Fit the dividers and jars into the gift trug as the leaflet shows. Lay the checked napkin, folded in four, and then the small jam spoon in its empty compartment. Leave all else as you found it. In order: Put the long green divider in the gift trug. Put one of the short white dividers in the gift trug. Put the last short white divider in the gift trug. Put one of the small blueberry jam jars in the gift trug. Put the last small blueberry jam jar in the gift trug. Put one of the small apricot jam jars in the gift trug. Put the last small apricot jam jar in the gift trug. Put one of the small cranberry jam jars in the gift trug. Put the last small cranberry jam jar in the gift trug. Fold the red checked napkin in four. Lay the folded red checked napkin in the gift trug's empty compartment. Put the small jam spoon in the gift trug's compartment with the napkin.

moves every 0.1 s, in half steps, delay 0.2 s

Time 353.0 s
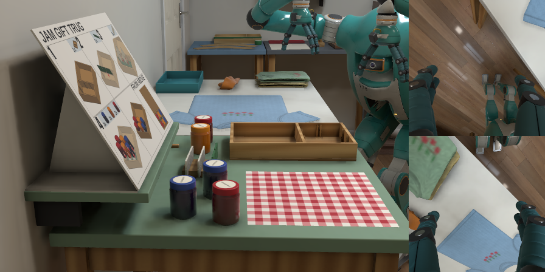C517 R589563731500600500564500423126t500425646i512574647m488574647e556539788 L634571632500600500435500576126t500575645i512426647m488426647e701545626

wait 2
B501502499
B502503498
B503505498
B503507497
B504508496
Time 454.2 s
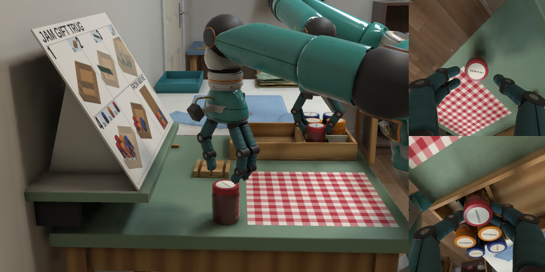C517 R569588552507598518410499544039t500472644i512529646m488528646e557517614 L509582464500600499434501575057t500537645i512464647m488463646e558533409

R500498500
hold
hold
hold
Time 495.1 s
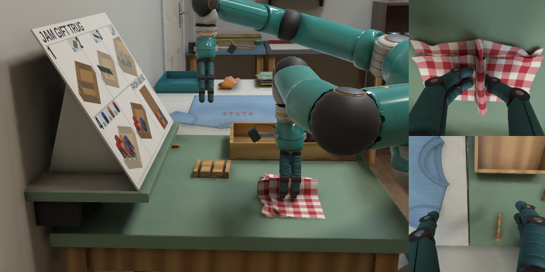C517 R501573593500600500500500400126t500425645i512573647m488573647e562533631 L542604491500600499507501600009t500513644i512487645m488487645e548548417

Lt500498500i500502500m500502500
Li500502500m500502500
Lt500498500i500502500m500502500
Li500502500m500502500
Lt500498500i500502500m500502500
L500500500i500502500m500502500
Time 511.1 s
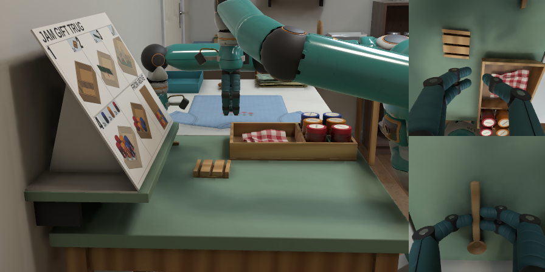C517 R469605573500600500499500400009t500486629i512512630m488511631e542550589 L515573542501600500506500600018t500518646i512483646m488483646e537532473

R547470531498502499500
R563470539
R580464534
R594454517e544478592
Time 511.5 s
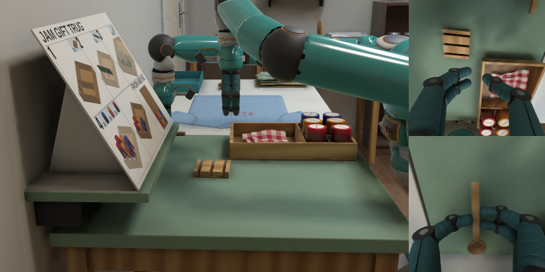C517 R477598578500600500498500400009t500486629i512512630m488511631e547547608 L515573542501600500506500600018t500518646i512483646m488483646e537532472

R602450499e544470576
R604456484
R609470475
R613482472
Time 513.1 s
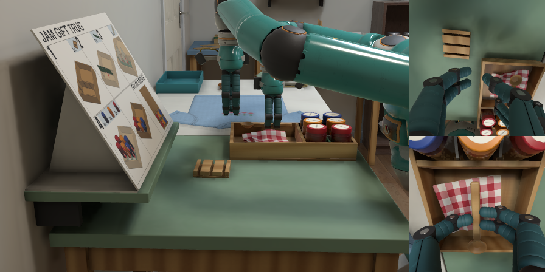C517 R543593569500600500498500400008t500486630i512512630m488511631e568542638 L515573542501600500506500600018t500518646i512483646m488483646e537532472

R498508499
R498512499
R498512499
R500510500
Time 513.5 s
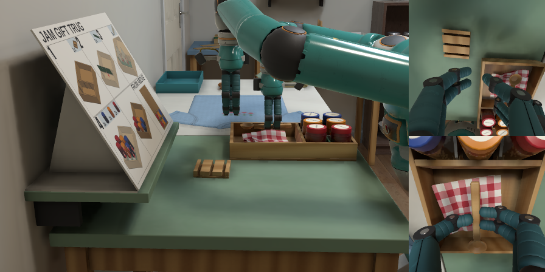C517 R543594569500600500498500400008t500486630i512512630m488511631e568542638 L515573542501600500506500600018t500518646i512483646m488483646e537532472

R500512500
R500512500
R501512498
R501510498
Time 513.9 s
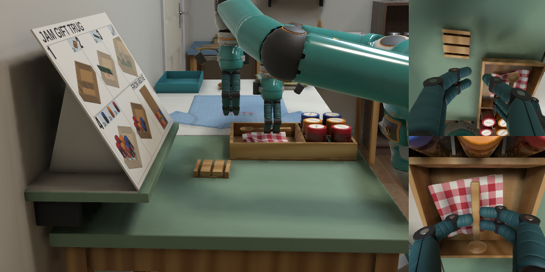C517 R543597569500600500498500400008t500486630i512512630m488511631e568544638 L515573542501600500506500600018t500518646i512483646m488483646e537532472

R500510500
R500512500
R500512500
R500512500
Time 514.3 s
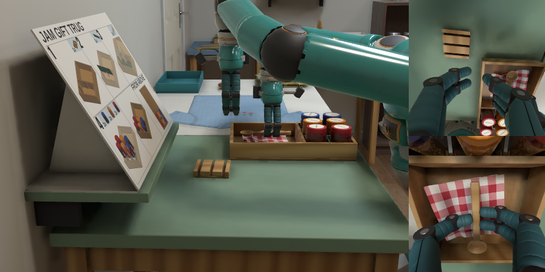C517 R543599569500600500498500400008t500486630i512512630m488511631e567545638 L515573542501600500506500600018t500518646i512483646m488483646e537532472

R500512500
R500512500
R500510500
R500510500
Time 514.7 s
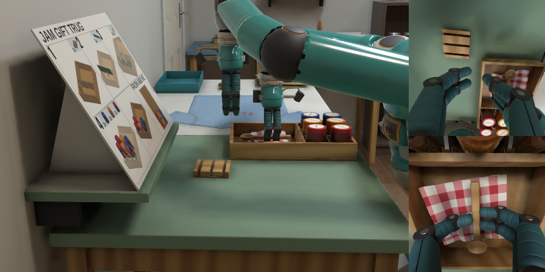C517 R543602569500600500498500400008t500486630i512512630m488511631e567546639 L515573542501600500506500600018t500518646i512483646m488483646e537532472

R500512500
R500512500
R500512500
R500508500
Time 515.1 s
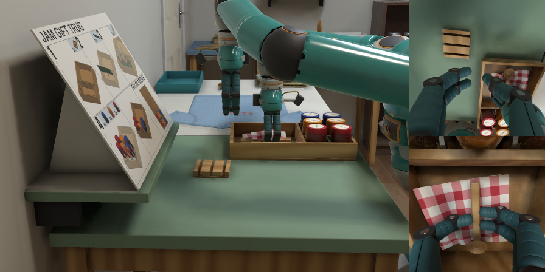C517 R543604569500600500498500400008t500486630i512512630m488511631e567547639 L515573542501600500506500600018t500518646i512483646m488483646e537532472

hold
Rt500504498
hold
hold
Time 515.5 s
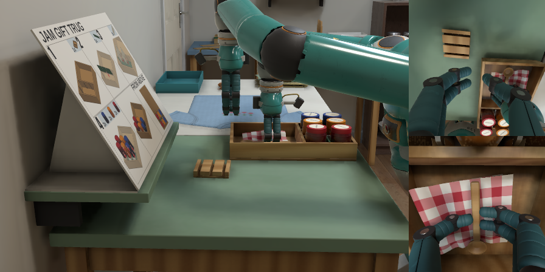C517 R543605569500600500498500400008t500486630i512512630m488511631e567548639 L515573542501600500506500600018t500518646i512483646m488483646e537532472

hold
Rt500501499i500499499m500499499
Rt500497500i500504500m500504500
Rt500494500i500507500m500507500
Rm500507499
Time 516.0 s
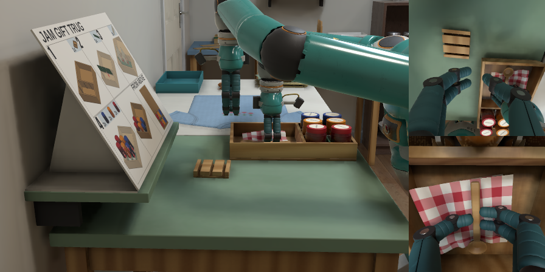C517 R543605569500600500498500400010t500485630i512513630m488512631e567548639 L515573542501600500506500600018t500518646i512483646m488483646e537532472

Rm500505500
hold
hold
hold
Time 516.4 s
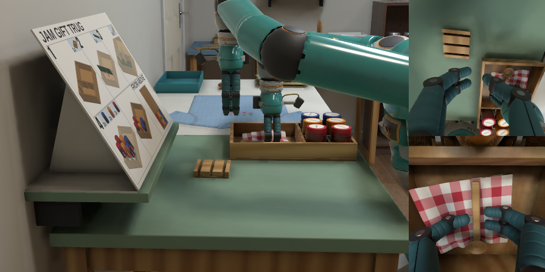C517 R543605569500600500498500400022t500480629i512519631m488519631e567548639 L515573542501600500506500600018t500518646i512483646m488483646e537532472

R500490500
R500478500
R500470500
R500464500
R502450501
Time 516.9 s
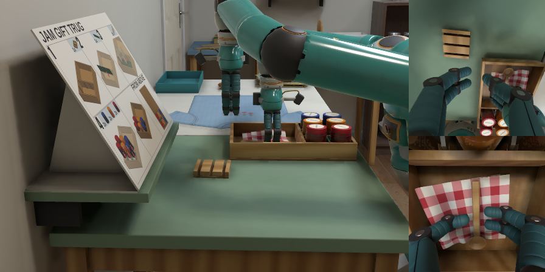C517 R543602569500600500498500400022t500480630i512519631m488519631e567547639 L515573542501600500506500600018t500518646i512483646m488483646e537532472

R502432504t500497500i500503500m500503500e504462500
R509420521t500489501i500511500m500511500
R517416542t500485505i500519509m500519509
R528430564t500484511i500517513m500517513
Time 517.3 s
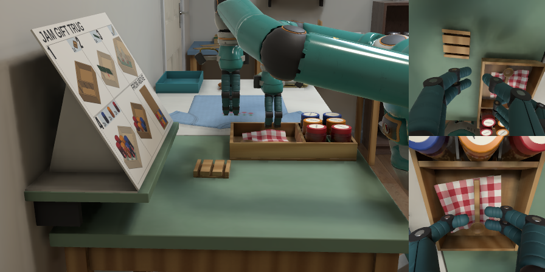C517 R543590570500600500498500400025t500478630i512520631m488521631e568542638 L515573542501600500506500600018t500518646i512483646m488483646e537532472

R534444582t500485513
R535456584i500507506m500507506
R532464573i500504503
R524470558
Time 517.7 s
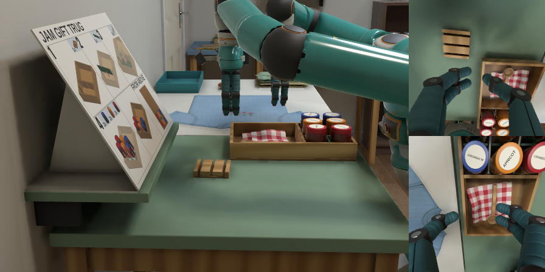C517 R551574586500600500498500400067t500457643i512540644m488541644e586532649 L515573542501600500507500600018t500518646i512483646m488483646e537532472

R517480539
R509490521
hold
hold
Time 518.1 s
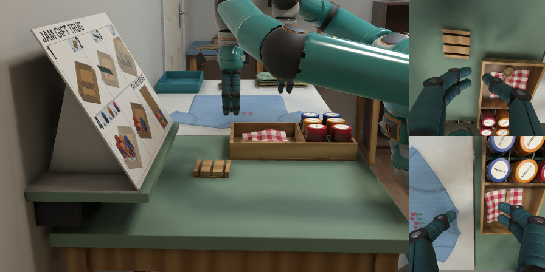C517 R555570595500600500498500400071t500455645i512543645m488543645e597530653 L515573542501600500506500600018t500518646i512483646m488483646e537532472

hold
hold
hold
hold
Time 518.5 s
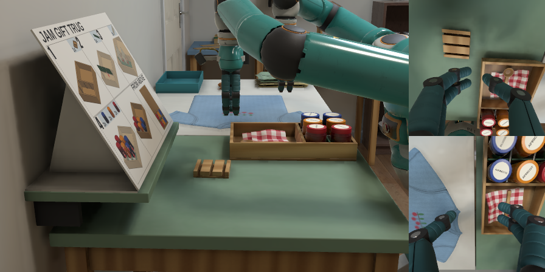C517 R555570596500600500498500400070t500456644i512543645m488543645e597529653 L515573542501600500506500600018t500518646i512483646m488483646e537532472

hold
hold
hold
hold
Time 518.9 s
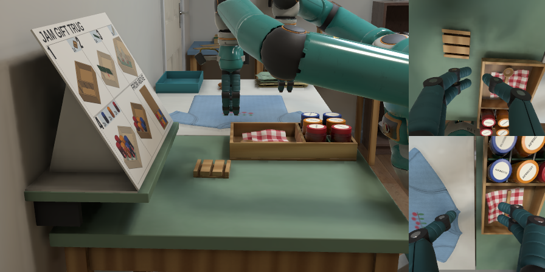C517 R555570596500600500498500400070t500456644i512543645m488543645e597529653 L515573542501600500506500600018t500518646i512483646m488483646e537532472

hold
hold
hold
hold
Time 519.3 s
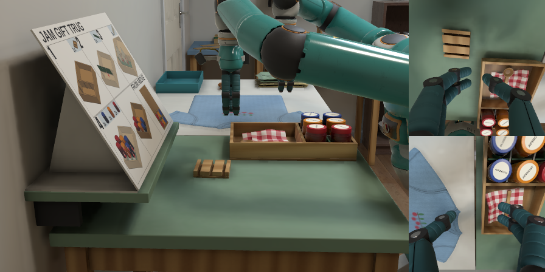C517 R555570596500600500498500400070t500456644i512543645m488543645e597529653 L515573542501600500506500600018t500518646i512483646m488483646e537532472

done
